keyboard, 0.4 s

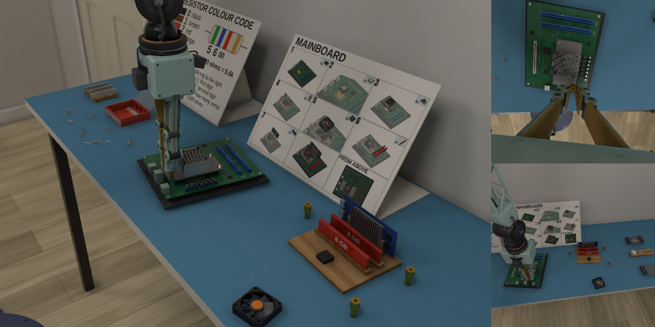R -160 543 934, -2 100 0, 44 1 -90, 13. Camera 632, 0 51 86, 100 0 0

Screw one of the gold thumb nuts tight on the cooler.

> e30 x13
